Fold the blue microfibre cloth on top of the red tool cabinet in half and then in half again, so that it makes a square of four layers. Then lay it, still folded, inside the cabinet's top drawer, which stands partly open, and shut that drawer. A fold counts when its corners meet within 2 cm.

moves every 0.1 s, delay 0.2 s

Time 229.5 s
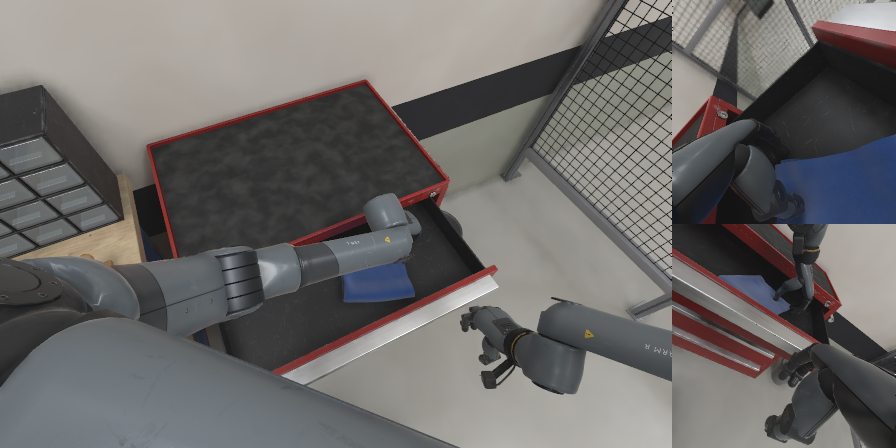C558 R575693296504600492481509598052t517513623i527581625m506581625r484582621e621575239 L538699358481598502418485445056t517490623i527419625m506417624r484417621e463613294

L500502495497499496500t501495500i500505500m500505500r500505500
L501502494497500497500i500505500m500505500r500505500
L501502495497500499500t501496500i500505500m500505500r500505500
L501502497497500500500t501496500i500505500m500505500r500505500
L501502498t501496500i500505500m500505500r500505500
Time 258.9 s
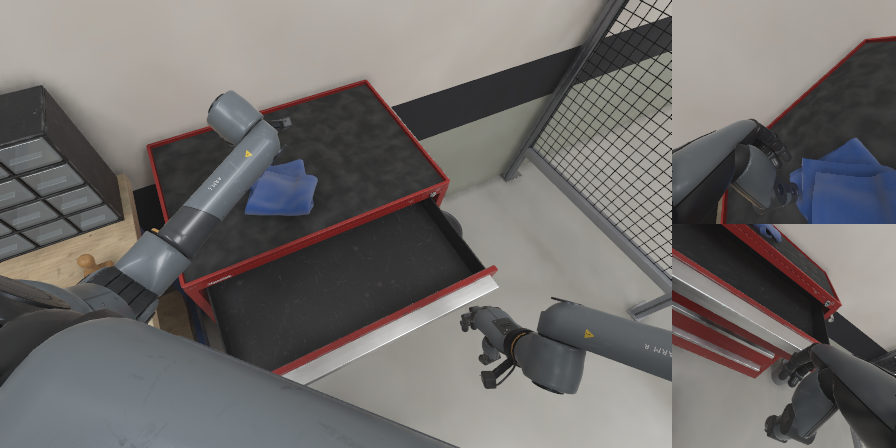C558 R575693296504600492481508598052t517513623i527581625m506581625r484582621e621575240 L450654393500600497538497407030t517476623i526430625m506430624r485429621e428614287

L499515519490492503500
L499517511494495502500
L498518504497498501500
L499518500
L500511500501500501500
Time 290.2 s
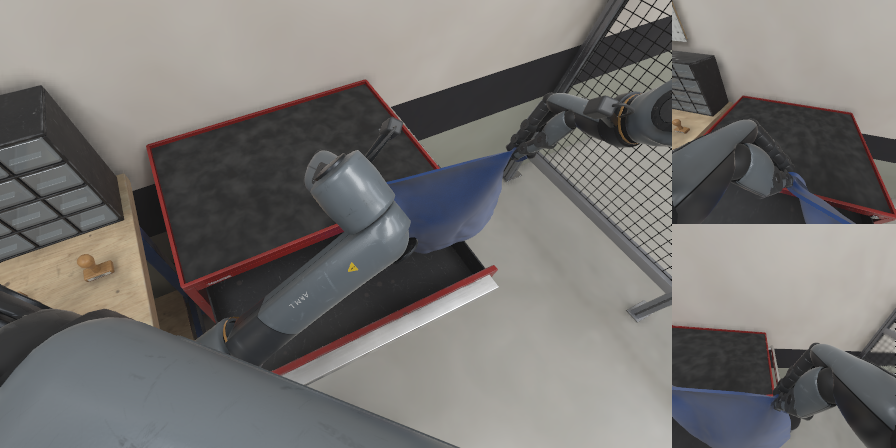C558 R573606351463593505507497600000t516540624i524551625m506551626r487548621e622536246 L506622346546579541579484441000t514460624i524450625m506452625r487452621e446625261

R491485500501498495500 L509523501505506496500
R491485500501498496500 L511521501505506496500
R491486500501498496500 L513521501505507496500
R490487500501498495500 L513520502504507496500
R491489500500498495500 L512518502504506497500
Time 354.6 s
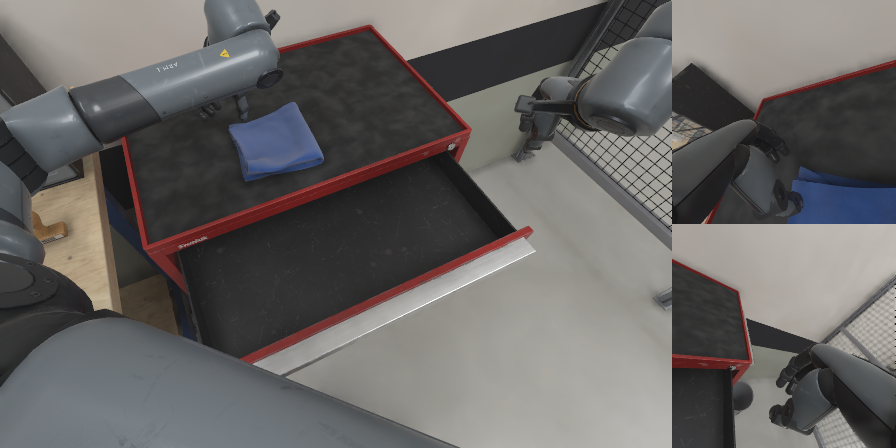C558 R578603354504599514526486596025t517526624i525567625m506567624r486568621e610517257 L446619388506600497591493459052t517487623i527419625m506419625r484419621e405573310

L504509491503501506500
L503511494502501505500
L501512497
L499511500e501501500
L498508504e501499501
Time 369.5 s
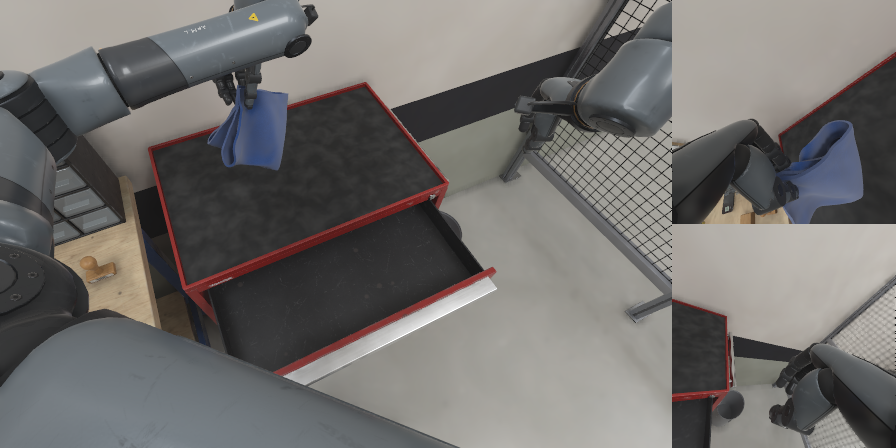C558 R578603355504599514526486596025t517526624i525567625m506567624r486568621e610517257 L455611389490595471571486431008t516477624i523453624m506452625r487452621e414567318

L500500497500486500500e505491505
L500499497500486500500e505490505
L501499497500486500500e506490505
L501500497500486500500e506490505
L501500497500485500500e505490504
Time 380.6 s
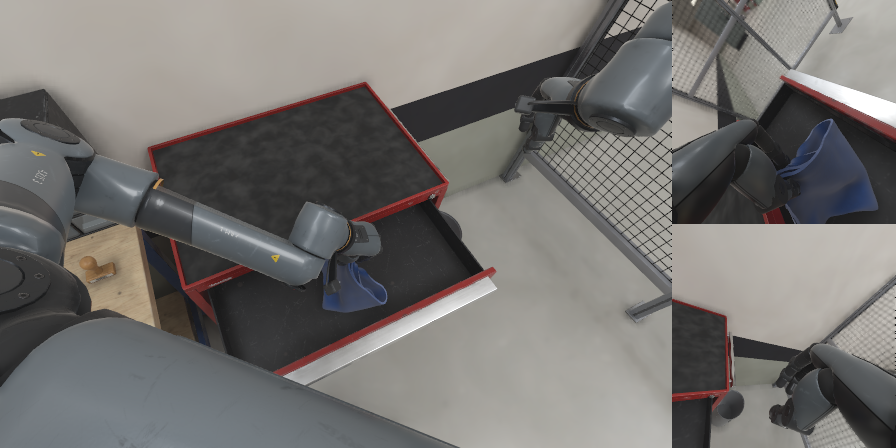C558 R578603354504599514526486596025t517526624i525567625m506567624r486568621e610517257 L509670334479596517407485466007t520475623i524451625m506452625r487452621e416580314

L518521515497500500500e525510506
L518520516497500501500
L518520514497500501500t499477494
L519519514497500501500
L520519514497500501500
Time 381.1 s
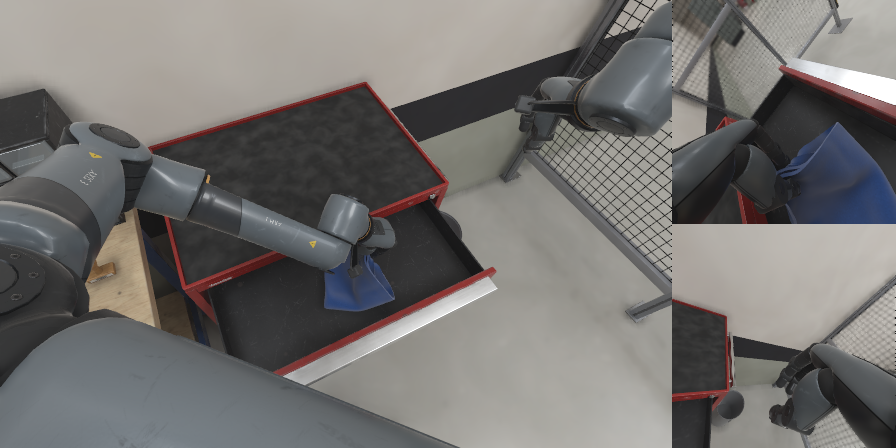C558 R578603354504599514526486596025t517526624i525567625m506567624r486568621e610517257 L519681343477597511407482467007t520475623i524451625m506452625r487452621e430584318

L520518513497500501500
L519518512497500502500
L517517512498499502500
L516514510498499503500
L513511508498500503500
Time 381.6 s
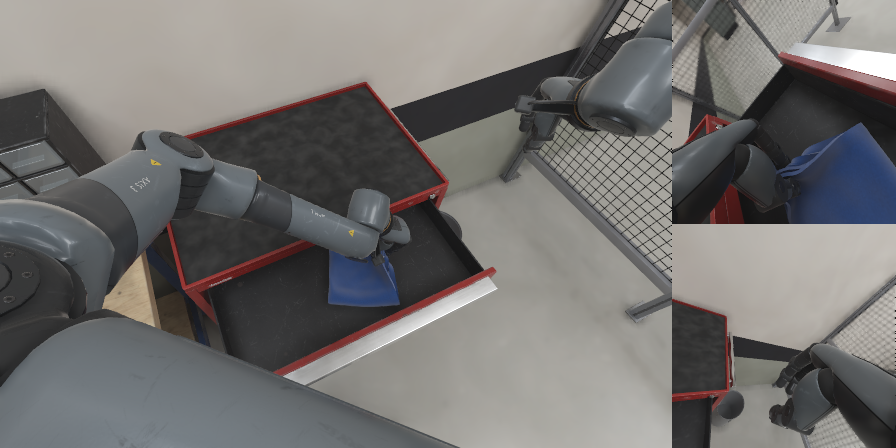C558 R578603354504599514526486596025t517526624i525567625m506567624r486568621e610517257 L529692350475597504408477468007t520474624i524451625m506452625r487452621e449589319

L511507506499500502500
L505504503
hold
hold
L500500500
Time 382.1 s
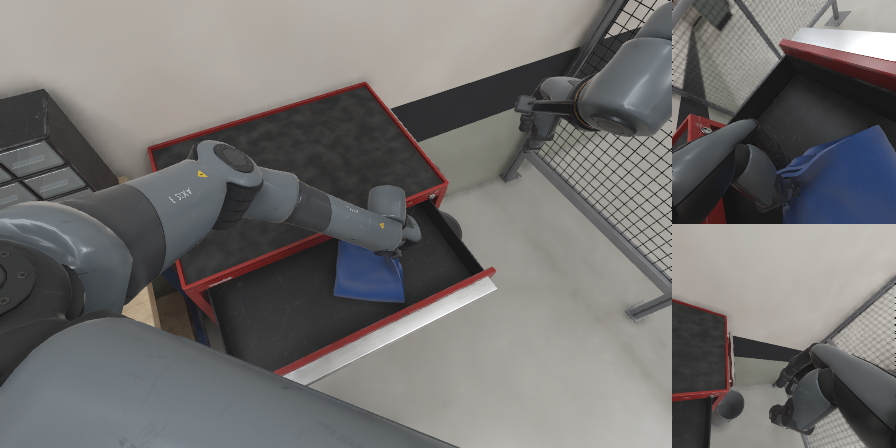C558 R578603355504599514526486596025t517526624i525567625m506567624r486568621e610517257 L535698354471596501410472467007t520475624i524451625m506452625r487452621e462591317

L500500500
hold
R501504496t500496500i500504500m500504500r500504500 Lt499479494i499512495m500505497r500498500
R500514486499498500500t500490500i501510500m500510500r499510500 L501500500t498490497i500497500m500492500r499488501
R500526477497495500500t500487500i501513500m500513500r499511500 Lt497505500i502478502m500479502r498477502
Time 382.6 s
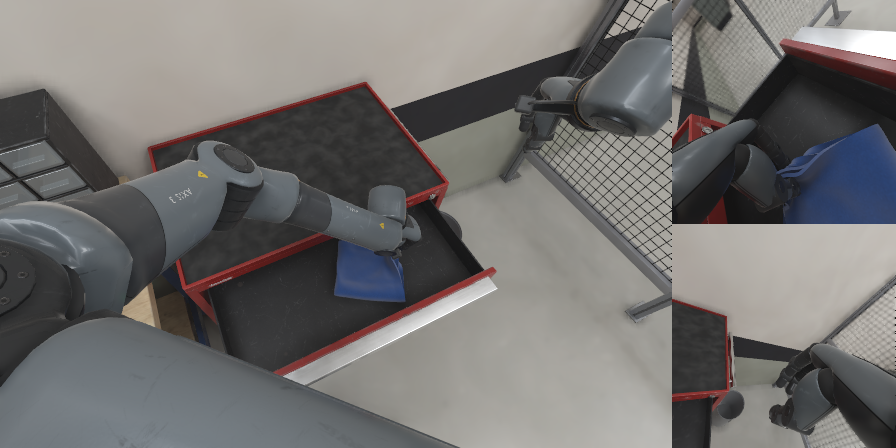C558 R578603355504599514526486596025t517526624i525567625m506567624r486568621e610517257 L535698354471596501410473467007t520475624i524451625m506452625r487452621e462591317

R500534469497494500500r499510500 L502499500t497513500i503471500m500470501r497468501
R501538465496493500500 L503498501t498516500i503473498m500476499r498478499
R501539464496492500500 L504498501i502485498m500486498r499489498
R501540464496493500500 L504499501t500504500i501495500m500494499r500497498
R500541463496493500500 L505499501m500498500
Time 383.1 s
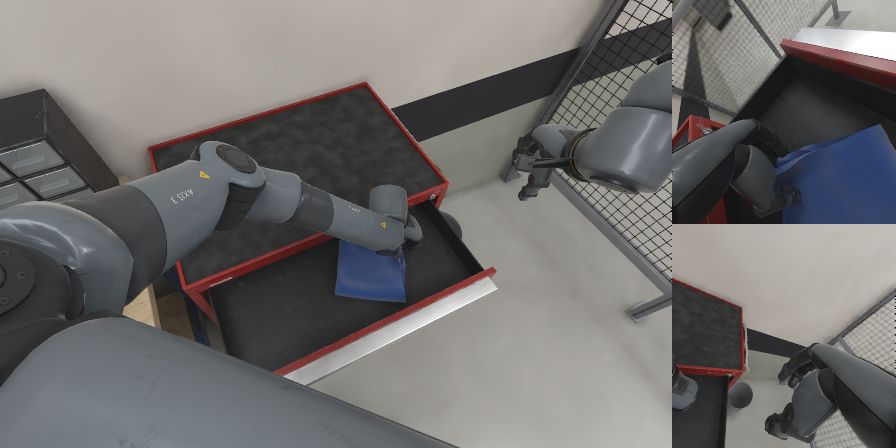C558 R578617341503600509517490598051t517514624i527580625m506581624r484581621e615521253 L536697354471596501409473468044t517484624i526424625m506424626r485422623e463591317

R500540464496493500500e508515494 L506499502t500499500i500501500r500499500
R500540464496493500500e507515495 L506499502
R500540463496493500500 L507499502
R500540464496493500500 L508498502
R499541465496492500500e509528490 L508496503
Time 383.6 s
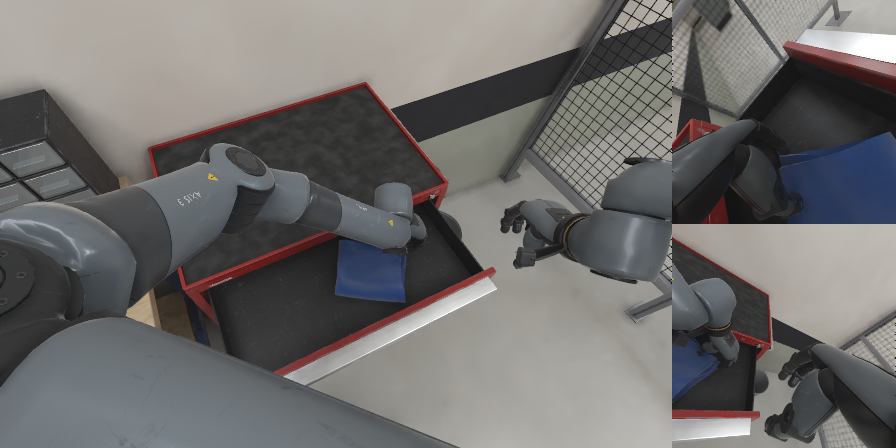C558 R578640322502600503503497600051t517513624i527581625m506581624r484581621e619530249 L539697355471596501409473468053t517488624i527419625m506419625r484419621e466591316

R496543468496492500500e508535491 L507495502
R495545471497493500500e506537493 L505493502
R493545474497493500500e504538493 L504489501
R492546477497493500500e502543490 L502484501499499499500e494488510
R493545484498495500500e500545488 L502477500499498496500
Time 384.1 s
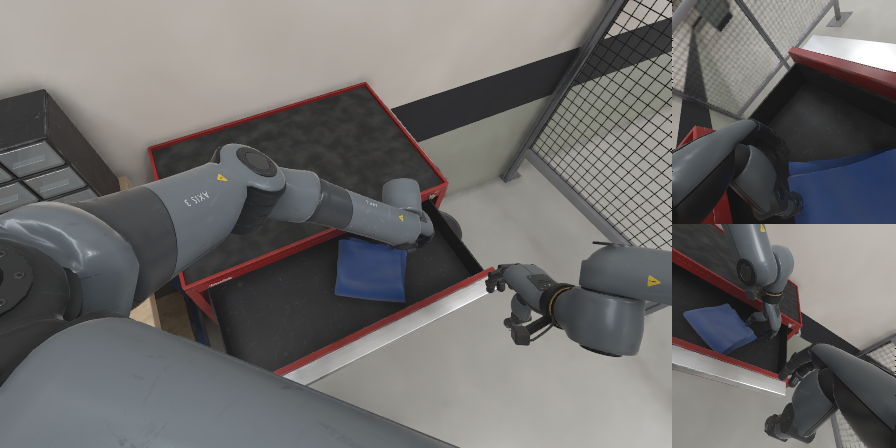C558 R577663304503600496489505599052t517513624i527581625m506581624r484581621e623546245 L543695356471596501409473468052t517488624i527419625m506419625r484419621e469590316

R496544490499497500500e497544488 L501473498499496493500
R498539496e495540489 L499473496498493491500
R499532499e493535491 L498475495497491490500
R499526501e493529491 L497478494498491491500
R499519501e494521493 L497483495498493493500
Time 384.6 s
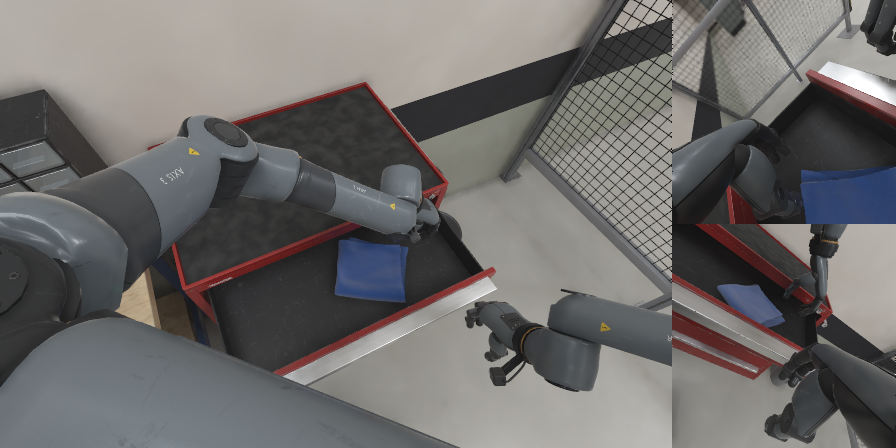C558 R575687296504600492481509598052t517513624i527581625m506581624r484581621e622569240 L544683355480598498409481462052t517488624i527419625m506419625r484419621e459584322

R500510500e497511496 L498493497499497496500
hold
L501501500
hold
L497502498
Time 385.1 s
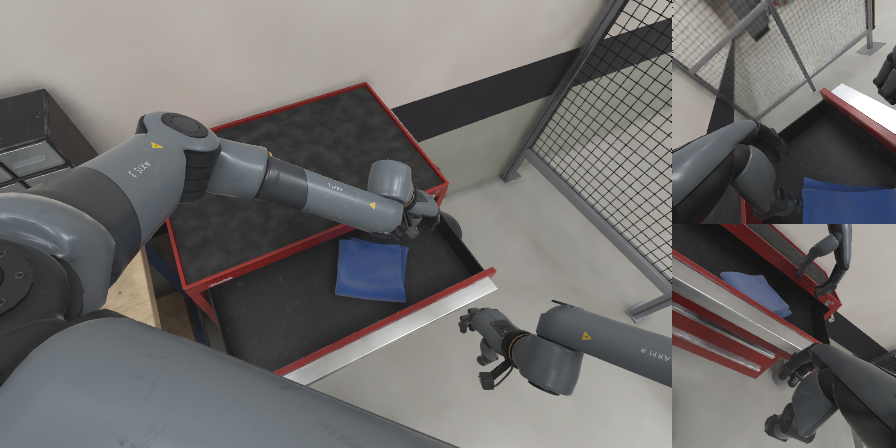C558 R575696296504600492481508598052t517513624i527581625m506581624r484581621e621578237 L544676354491599495412490454052t517488624i527419625m506419625r484419621e450584322

L490507494500500499500
L483513491501499498500
L478516489501499497500
L476518488501500497500
L476519487501500497500
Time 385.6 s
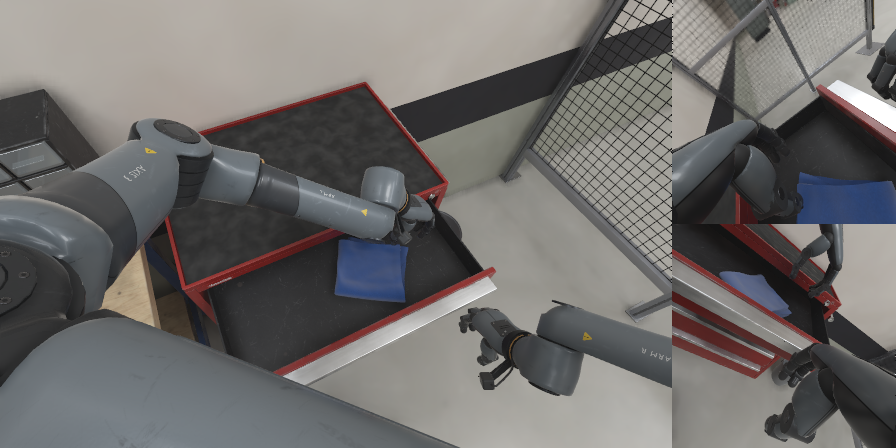C558 R574696296503600492481508598052t517513624i527581625m506581624r484581621e620578237 L540679352492600496412491453052t517488624i527419625m506419625r484419621e446586321

L478520487501500497500
L481520489501500498500
L484519491501500498500
L487518493502500498500
L490518494501500498500
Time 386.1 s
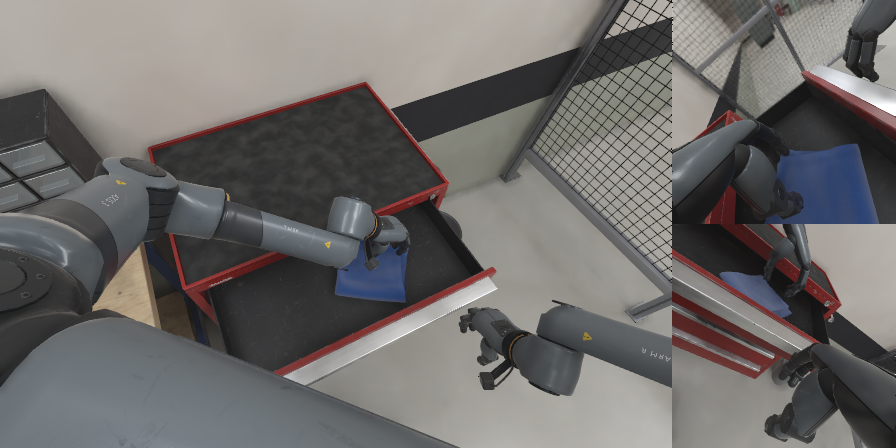C558 R575696296504600492481508598052t517513624i527581625m506581624r484581621e621578237 L528689345497600498412496453052t517488624i527419625m506419625r484419621e434594313

L495516496
L498514498
L500512499
L500508500
L500504500
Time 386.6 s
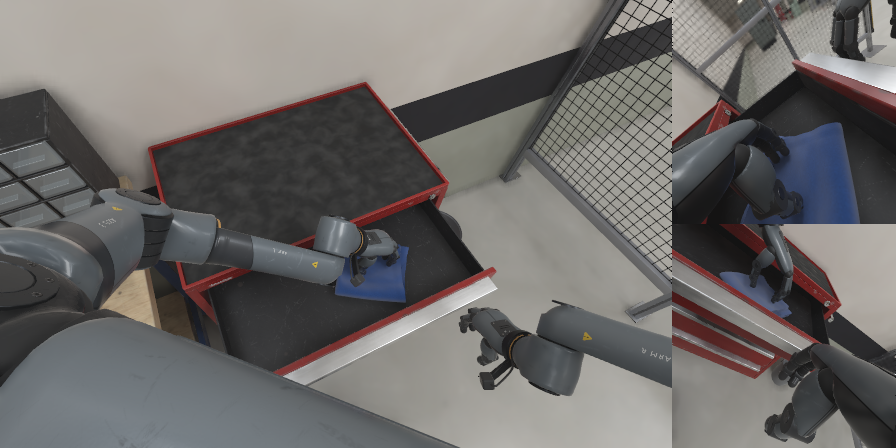C558 R575696296504600492481508598052t517513624i527581625m506581624r484581621e621578237 L524698343500600499412499453052t517488624i527419625m506419625r484419621e432601307

hold
hold
L496501496500497500500
L493501492500495500500
L489502488500492500500
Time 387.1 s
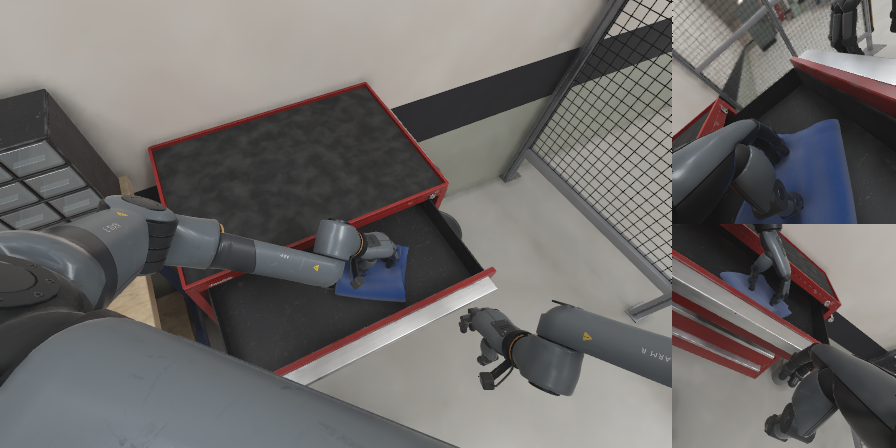C558 R575696296504600492481508598052t517513624i527581625m506581624r484581621e621578237 L524700343500600499412499453052t517488624i527419624m506419625r484419621e433602306

L486502486500490500500
L483501484501489500500e482510477
L482501483501488500500t501500500e482510476
L483502484500488500500e484510474
L483502483500488501500
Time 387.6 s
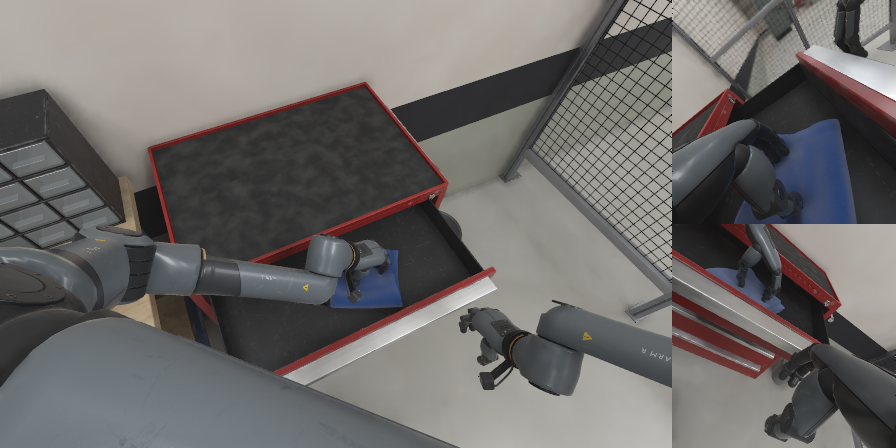C558 R575696296504600492481508598052t517513624i527581625m506581624r484581621e620578237 L518700337500600500420500440052t516487623i527419625m506419625r484419621e425608296

L483501483500488501500i500500501
L484501483500488500500
L485501485500489500500
L486502486500490501500
L487502488500491501500t500501500
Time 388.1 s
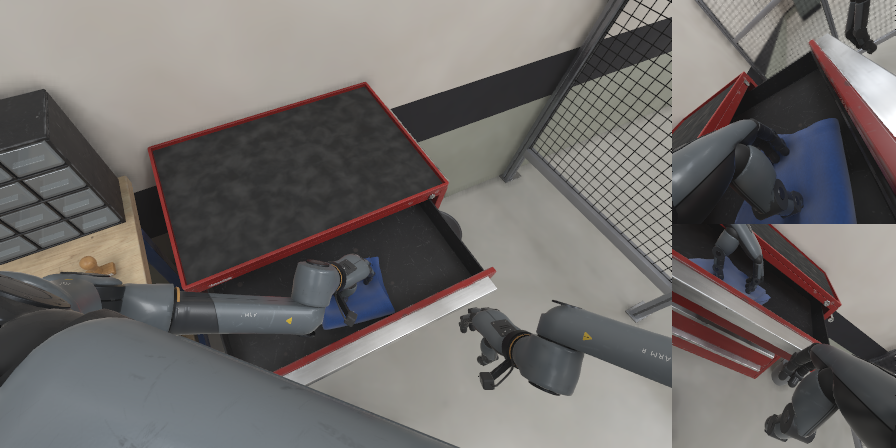C558 R575696296504600492481508598052t517513624i527581625m506581624r484581621e620578237 L509700328501600500435501424052t517487623i527419625m506419625r484419621e418612282

L489501489500493500500i500501499
L491501491500494500500m500501499
L493502493500495501500
L496501496500497500500t499501501
hold
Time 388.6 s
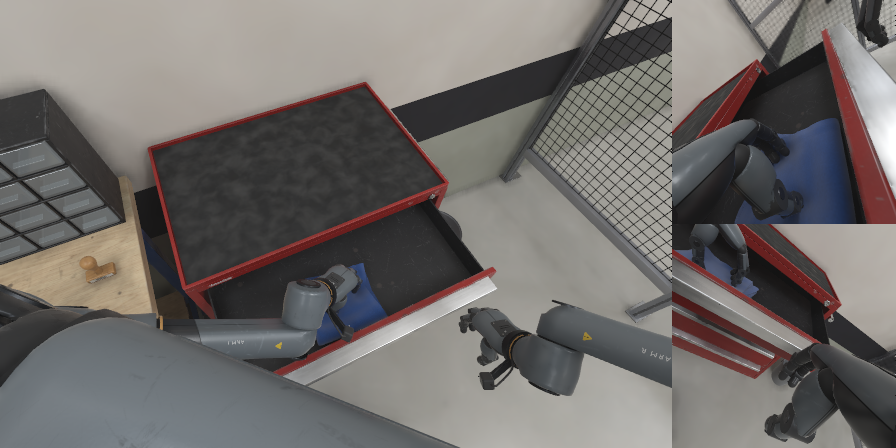C558 R575696296504600492481508598052t517513624i527581625m506581624r484581621e620578237 L503700322500600501447501415052t517487623i527419625m506419624r484419621e414614273

L499501499t499501500
Lt500501500m500500501
L499499500t500499500i500503500m500502501r500503500
L500492500t500493500i499508500m500508501r501508500
L500483500499499501500t500499499i500501500m500501500r501506500e494494507
L501476502499497501500t501491499i500504500m500502500r500505500e493493508
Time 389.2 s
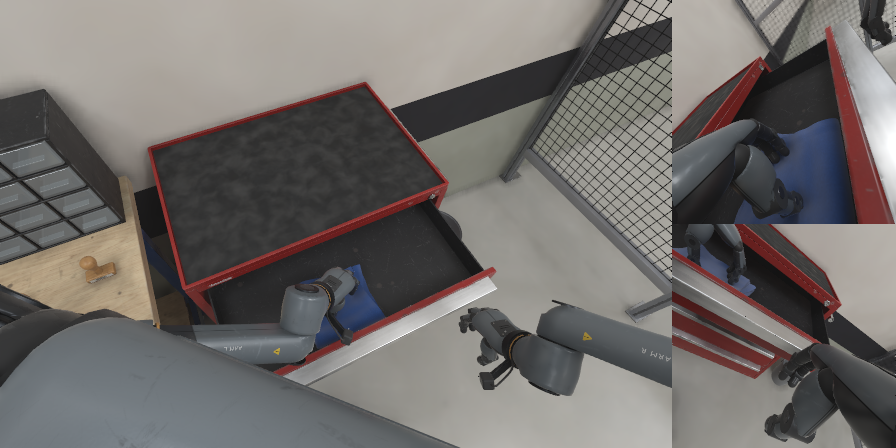C558 R575696296504600492481508598052t517513624i527581625m506581624r484581621e620578237 L502700321500600501449501414051t517487624i527420624m506419624r484419621e413614271

L502474504499495501500t501483497i499509499m500504499r500504500
L504474507498492501500t502478496i499513498m500507498
L505475508498490501500t500501501i500502500m500504500r500503500
L505478507498490501500t499504501i500499500
L503483506499491501500t500499500i500502500m500502500
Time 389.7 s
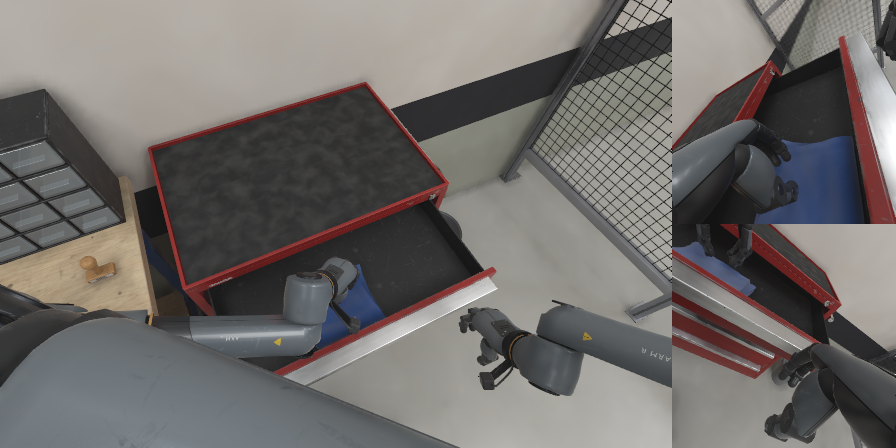C558 R575696296504600492481508598052t517513624i527581625m506581624r484581621e621578237 L503688322499600499456498410024t518470622i525432624m506427624r485428621e411612273

L501491503t500502500i500499500m500499500
L500497501t500497500i500502500m500501500
Lt499506502i500497501m500501501
hold
L499500500500499500500t500507501i500495501m500498500r500497500
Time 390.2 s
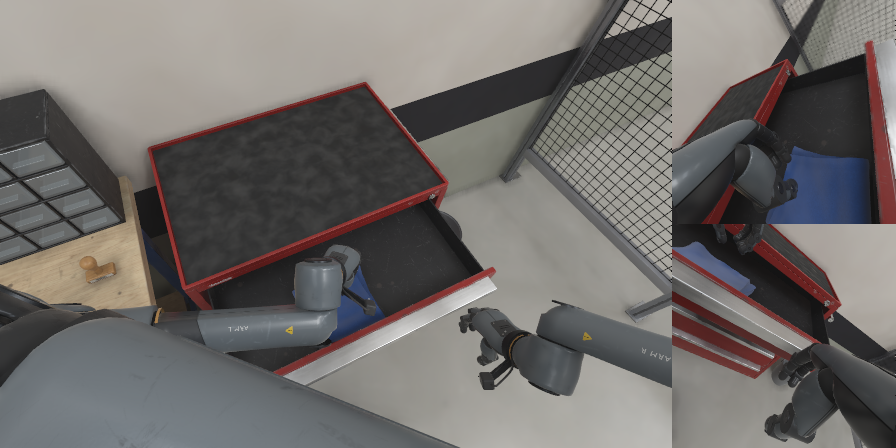C558 R575696296504600492481508598052t517513624i527581625m506581624r484581621e620578237 L504681325499600497467496406025t517472623i525432624m506428624r485430621e413613274

L496500500500492500500t500505500
L492500499500486500500e503505492
L489501498499483500500e504505490
L489501499499483500500
L489501499500482500500
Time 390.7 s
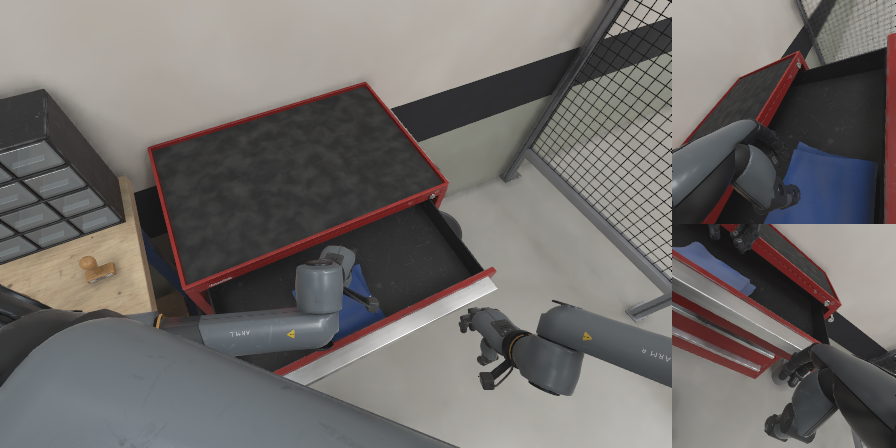C558 R575696296504600492481508598052t517513624i527581625m506581624r484581621e620578237 L502681325499600496481496402036t517479624i526427625m506427624r485427621e414614271

L489500499500483501500
L489501499500483501500
L489501500500483500500
L489501499499482500500
L489501499500483500500e508505493
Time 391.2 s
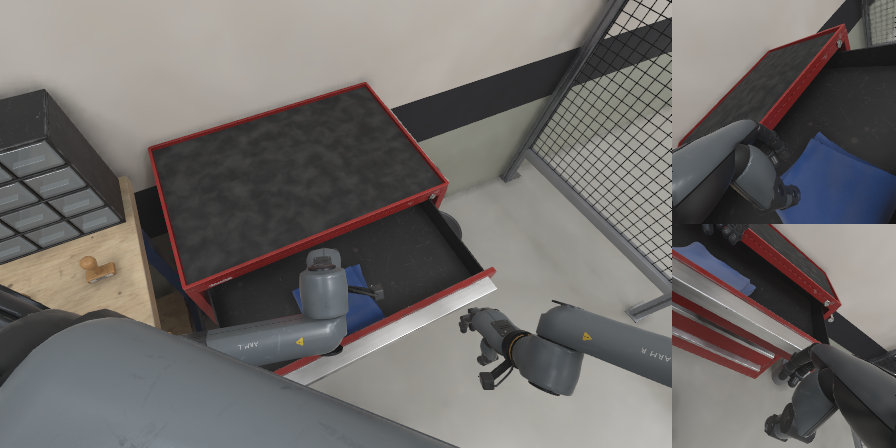C558 R575696296504600492481508598052t517513624i527581625m506581624r484581621e620578237 L496681324501600495514495401036t517479624i526427625m506427624r485427621e417617264

L489502499500483500500e508504494
L490502500500483500500
L491503500500483500500
L490504500500483499500
L490505500500483498500
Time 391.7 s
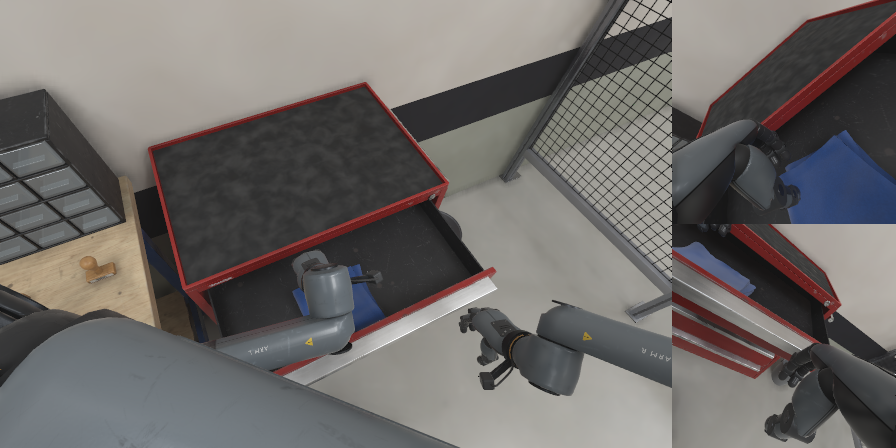C558 R575696296504600492481508598052t517513624i527581625m506581624r484581621e621578237 L490682324503600495545494411036t517479624i526427625m506427624r485427621e421620259

L491506500500483498500
L491506500500483498500
L491506500500483498500
L491506500500483498500e509503496
L491506500500483498500
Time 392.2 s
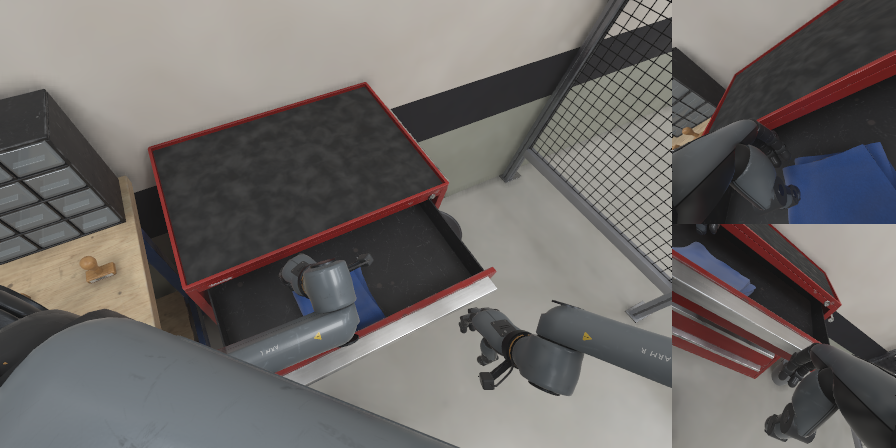C558 R575696296504600492481508598052t517513624i527581625m506581624r484581621e621578237 L485685324509600497571492430036t517479624i526427625m506427624r485427621e427622254

L491506500500483499500
L491506500500483499500
L491506500500483498500
L491506500500483498500
L491506500500483498500e509501498
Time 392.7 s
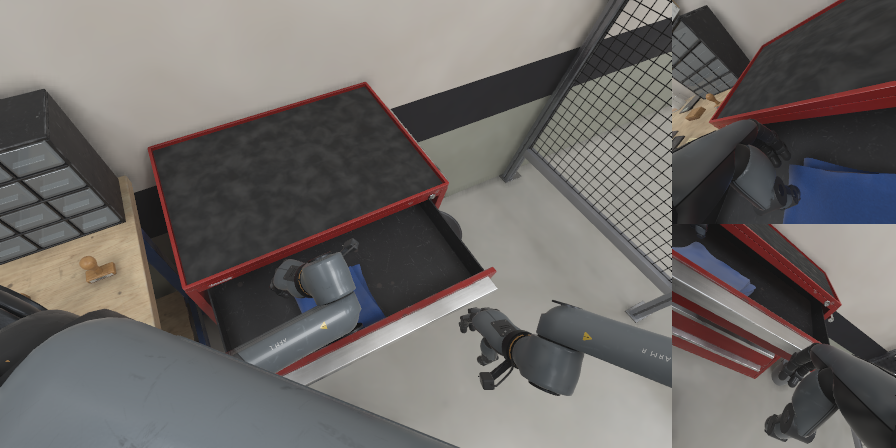C558 R575696296504600492481508598052t517513624i527581625m506581624r484581621e621578237 L480689324513599500590489457036t517479624i526427625m506427624r485427621e432624251

L491506500500484498500e504501502
L495503500500490499500e501500503
hold
hold
hold
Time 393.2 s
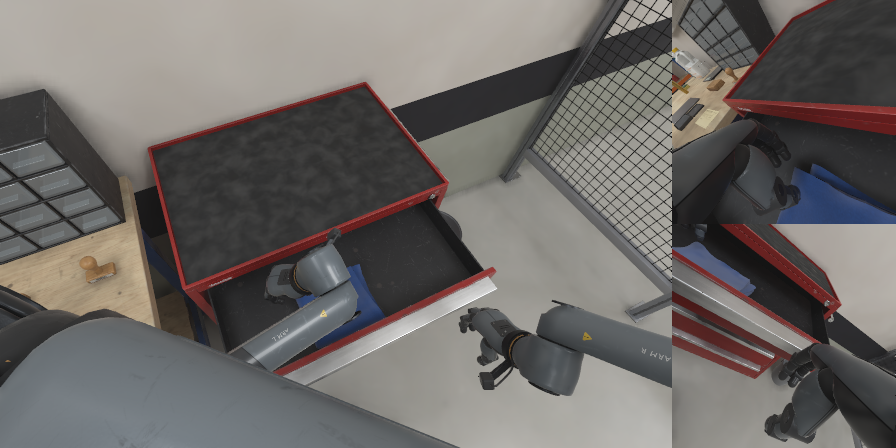C558 R575696296504600492481508598052t517513624i527581625m506581624r484581621e621578237 L476691324515599504597486481036t517479624i526427625m506427624r485427621e436624250

L499504502500501498500
L497508503499503496500
L495509503498503496500
L496509503498502497500
L498510502499501498500
L500510501500501499500
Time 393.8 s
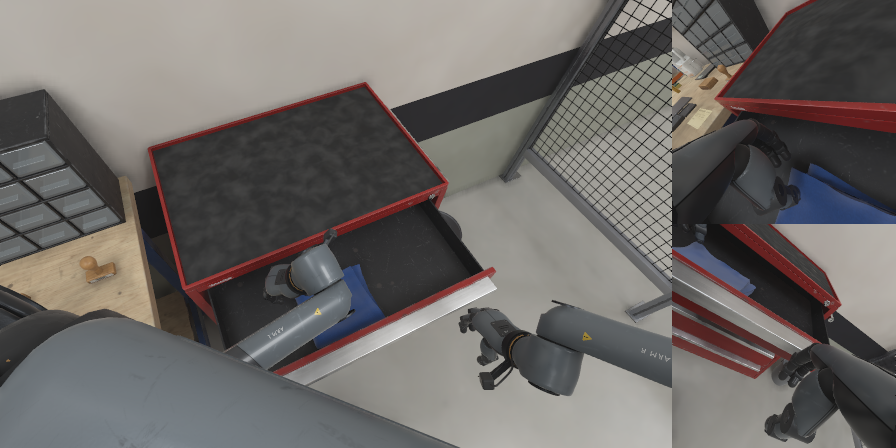C558 R574696296504600492481508598052t517513624i527581625m506581624r484581621e620578237 L476694325520598502596481478036t517479624i526427625m506427624r485427621e434624250

L500509500
L500507500
L500506500
L500505500
L500503500
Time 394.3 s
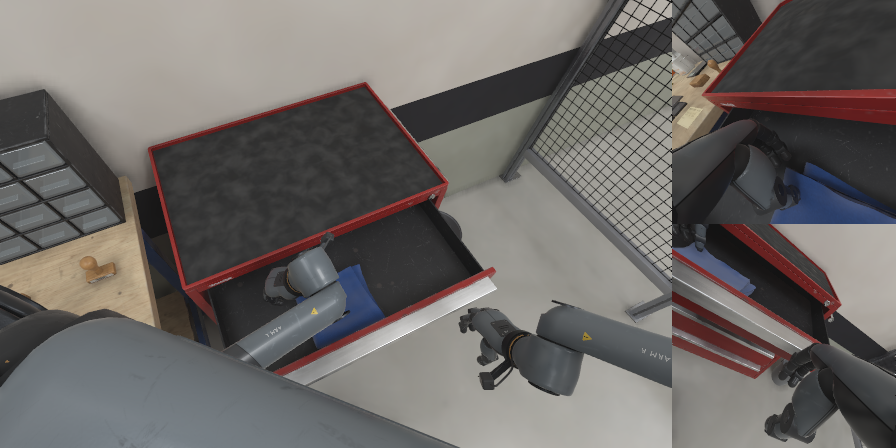C558 R574696296504600492481508598052t517513624i527581625m506581624r484581621e620578237 L475699326521598501595479477036t517479624i526427625m506427624r485427621e434624251

hold
hold
L501501499499500498500t500496500i500504500m500503500r500503500
L503502499497500497500t500494500i499506500m500505500r500505500
L503501500t500494500i499506500r500505500
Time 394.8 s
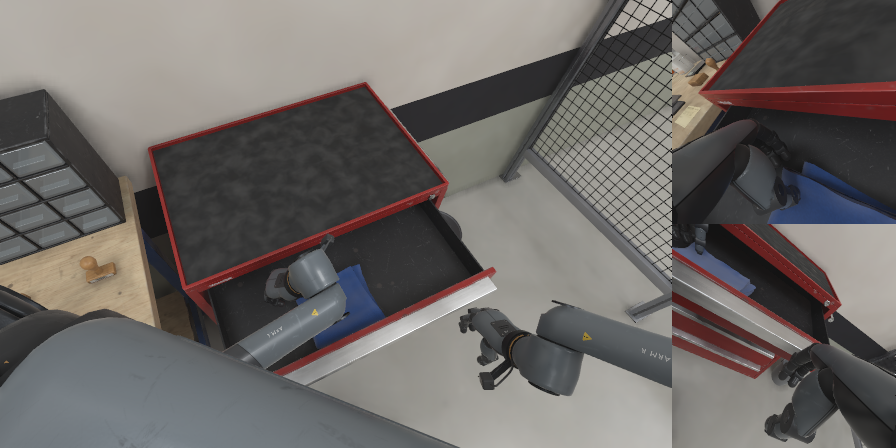C558 R575696296504600492481508598052t517513624i527581625m506581624r484581621e620578237 L475701325521598501595479477036t517479624i526427625m506427624r485427621e435624251

L503500500t500495500i499506500m500505500r500505500
L503499499500500501500t500496500i499506500m500505500r500505500
L504499499501500504500t500496500i499507500m500505500r500505500
L504498499502500506500t500495500i499507500m500505500r500505500
L504497499502500508500t500495500i499507500m500505500r500505500e506501508
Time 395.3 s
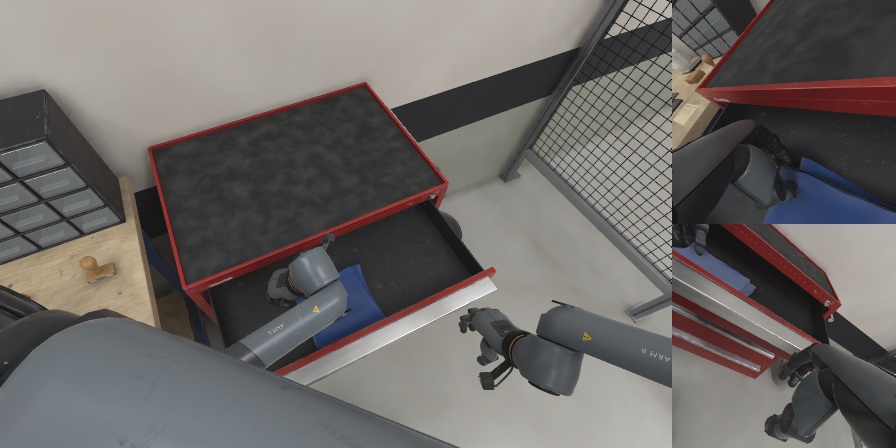C558 R575696296504600492481508598052t517513624i527581625m506581624r484581621e620578237 L477701325523597498595477477021t517472624i525436625m506434625r486434621e436624251

L504497499502500510500t500495500i499507499m500505500r500505500e504501513
L504497499503499511500t500495500i499507499m500505500r500506500e504501516
L503498499503499511500t500494500i499507499m500505500r500506500e507501514
L503498500502500510500t500494500m500505500r501506500
L502498500501500506500t500494499i499507498m500506499r501506500
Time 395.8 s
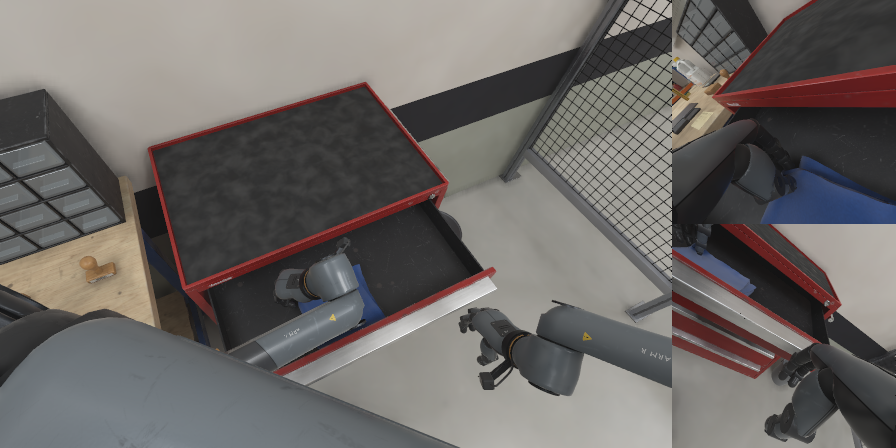C558 R575696296504600492481508598052t517513624i527581625m506581624r484581621e620578237 L478699325507600502597493477007t517466624i524445625m506441625r486441621e439625257

Lt500497499i500503499m500506499r501506500
Lm500506499r500505500
L500501500500500500500m500506499
Lt500494498i500504499m500501499
Lt501485496i499508497m500503498
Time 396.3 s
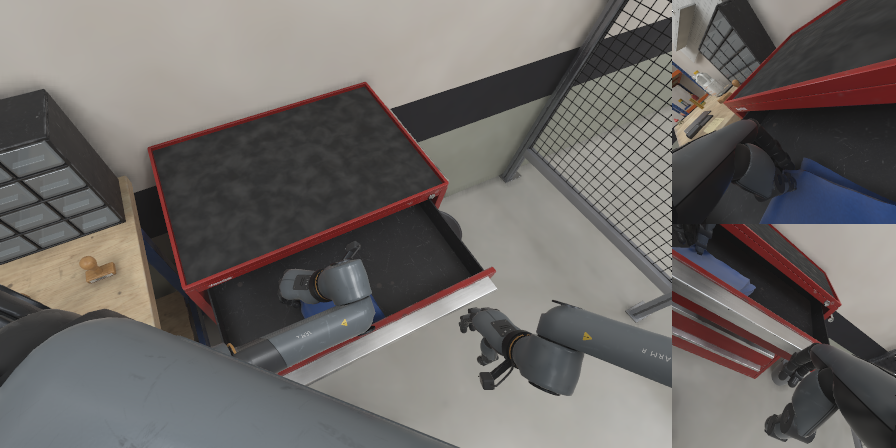C558 R574696296504600492481508598052t517513624i527581625m506581624r484581621e620578237 L479699325498600504597503478003t517467625i524446626m506447625r487451622e441625259

Lt502478493i499512496m500505497
Lt503473490i499515494m500507496
hold
hold
hold
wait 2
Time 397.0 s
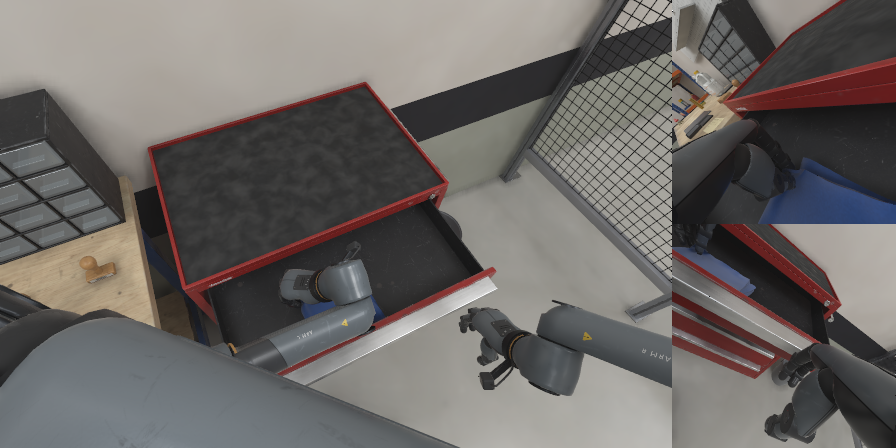C558 R575696296504600492481508598052t517513624i527581625m506581624r484581621e621578237 L479699325498600504597503478001t516464624i524447626m506447625r487452621e442625259

L501494498
L502487497
L502484498
L502483498
L502485498
L502487498
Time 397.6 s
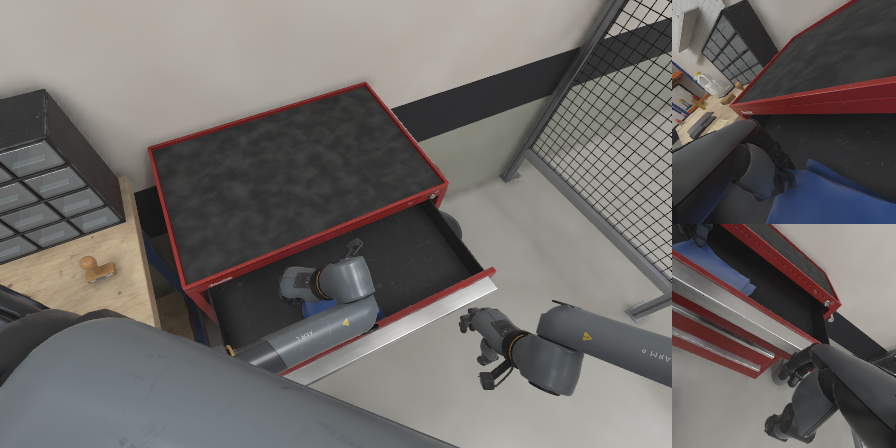C558 R575696296504600492481508598052t517513624i527581625m506581624r484581621e621578237 L480693324498600504597503478000t516464624i524447626m506447625r487452621e441625258

L501492499
hold
hold
L500500500
hold
L501500501501501501500
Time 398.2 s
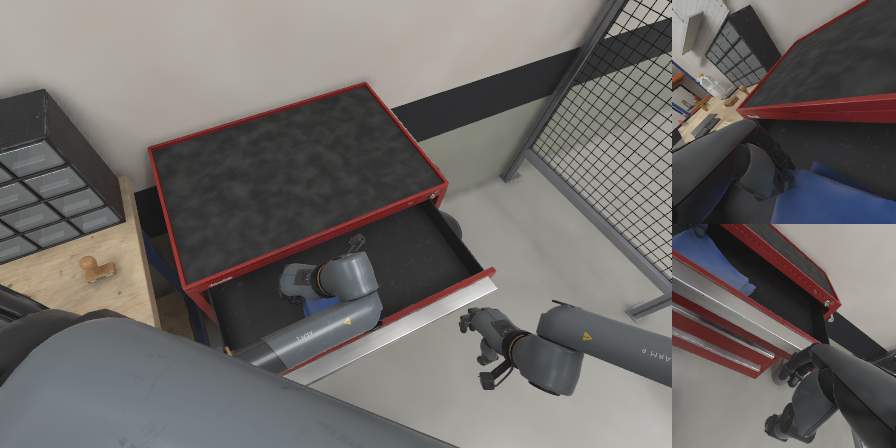C558 R575696296504600492481508598052t517513624i527581625m506581624r484581621e621578237 L480689323498600504597503478000t516464624i524447626m506447625r487452621e440625257

L502501505502501501500
L503501509503502501500
L504501510504502502500
L504502509504502502500
L504502509504502502500
L503501509504502502500
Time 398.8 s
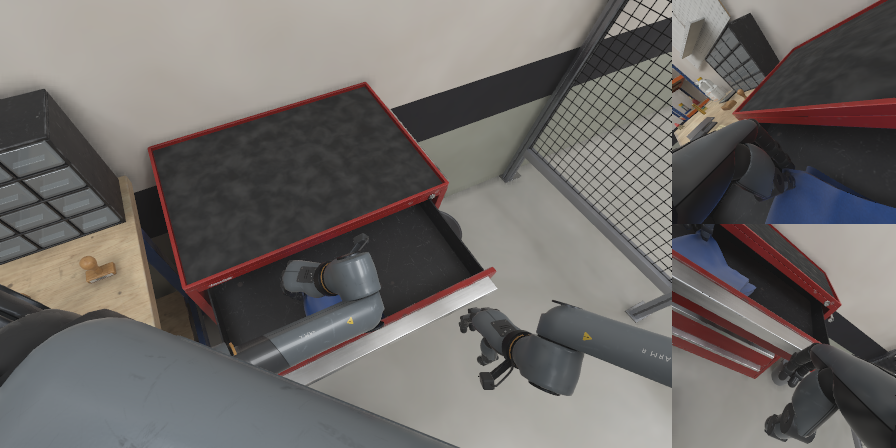C558 R575696296504600492481508598052t517513624i527581625m506581624r484581621e621578237 L482689326495600509597507476000t516464624i524447626m506447625r487452621e442625259

L503501509504502501500
L503501507503501501500
L501501504
hold
L500500500
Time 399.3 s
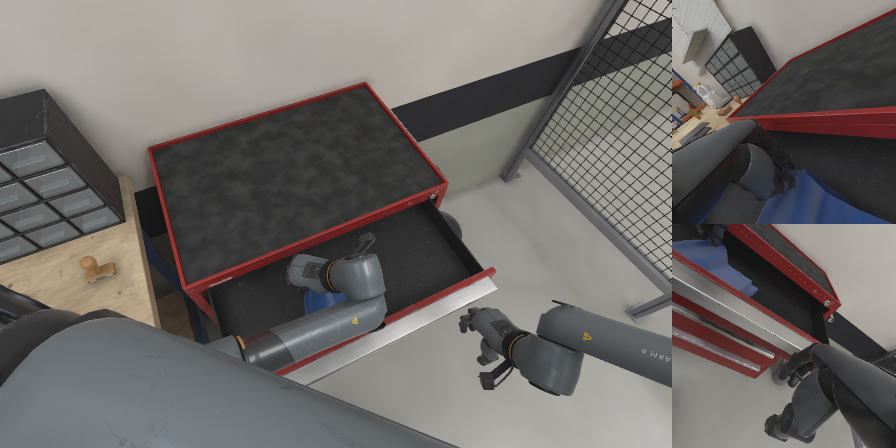C558 R575696296504600492481508598052t517513624i527581625m506581624r484581621e621578237 L483690331492599515596511473000t516464624i524447626m506447625r487452621e444625262

hold
hold
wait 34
R501492500500501501500t500503500i500499500m500499500r500499500e503497493 L500495496499501500500e495499500
R502484500501501503500t500507500i499493500m500493500r501493500e506493487 L499489492498501499500e492499497
R502478499502501505500i499489500m500489500r501489500e508488484 L499483488498501499500e491500493
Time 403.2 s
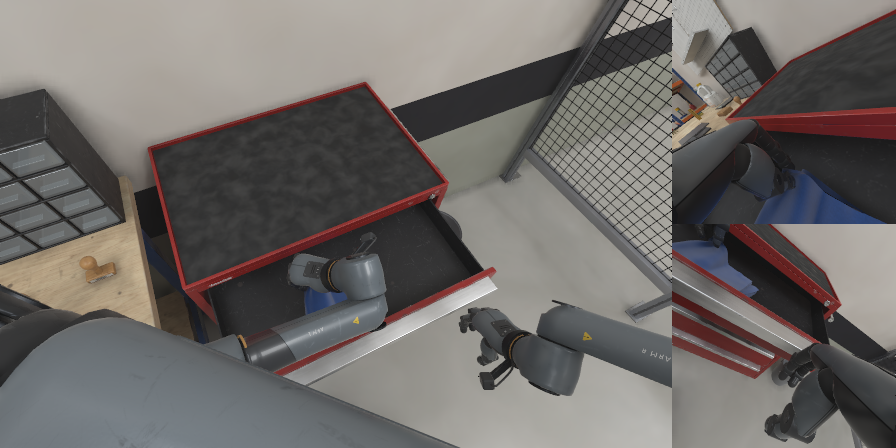C558 R575696296504600492481508598052t517513624i527581625m506581624r484581621e621578237 L483690332492598516596512473000t516464624i524447626m506447625r487452621e444625263

R502474498502501506500t500505500i500495500m500495500r500495500e508485483 L499480486497501499500
R504472499502501506500t500504500i500495500m500495500r500495500e508483482 L500478486497501498500
R504472501502501506500t500504500e507481486 L500478486497501498500
R502472505502502507500t500502500m500499500 L502476488498503500500
R500473510502502507500t501510498i499493499m500497499 L503475489499505501500e501500486
